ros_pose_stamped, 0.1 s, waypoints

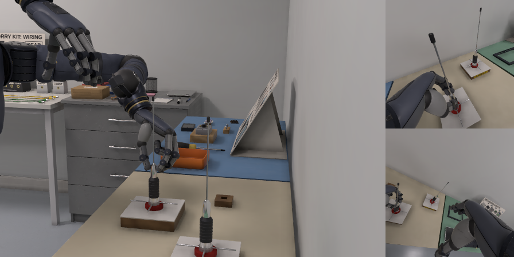R 509 -60 349, 0 0 -100, 100 0 0, 96, tips 15 -12 123, 21 106 124, 4 106 125, -13 107 122, -28 104 102. L 561 141 128, 9 -42 -90, -97 -23 1, 15, tips 16 -34 123, 23 -63 125, 6 -65 124, -10 -40 64, -21 -39 58. Camera 1081 -709 450, -43 87 -23, 89 45 1
right_pose: {position: {x: 0.5085, y: -0.0599, z: 0.3493}, orientation: {x: -0.708, y: -0.707, z: 0.000, w: 0.000}}
right_gripper: {position: 0.0960}
right_thumb: {thumb_x: 0.0150, thumb_y: -0.0119, thumb_z: 0.1231}
right_index: {index_x: 0.0211, index_y: 0.1056, index_z: 0.1242}
right_middle: {middle_x: 0.0039, middle_y: 0.1062, middle_z: 0.1253}
right_ring: {ring_x: -0.0125, ring_y: 0.1067, ring_z: 0.1216}
right_little: {little_x: -0.0282, little_y: 0.1044, little_z: 0.1022}
left_pose: {position: {x: 0.5613, y: 0.1413, z: 0.1279}, orientation: {x: 0.765, y: -0.605, z: 0.172, w: 0.141}}
left_gripper: {position: 0.0152}
left_thumb: {thumb_x: 0.0159, thumb_y: -0.0335, thumb_z: 0.1227}
left_index: {index_x: 0.0231, index_y: -0.0628, index_z: 0.1246}
left_middle: {middle_x: 0.0062, middle_y: -0.0646, middle_z: 0.1239}
left_ring: {ring_x: -0.0096, ring_y: -0.0401, ring_z: 0.0641}
left_little: {little_x: -0.0211, little_y: -0.0389, little_z: 0.0579}

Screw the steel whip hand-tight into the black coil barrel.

right_pose: {position: {x: 0.5095, y: -0.0602, z: 0.3484}, orientation: {x: -0.707, y: -0.707, z: 0.000, w: 0.000}}
left_pose: {position: {x: 0.5621, y: 0.1405, z: 0.1287}, orientation: {x: 0.850, y: -0.478, z: 0.192, w: 0.112}}
left_gripper: {position: 0.0193}
left_thumb: {thumb_x: 0.0149, thumb_y: -0.0275, thumb_z: 0.1247}
left_index: {index_x: 0.0240, index_y: -0.0658, index_z: 0.1256}
left_middle: {middle_x: 0.0062, middle_y: -0.0656, middle_z: 0.1259}
left_ring: {ring_x: -0.0096, ring_y: -0.0401, ring_z: 0.0661}
left_little: {little_x: -0.0211, little_y: -0.0389, little_z: 0.0599}
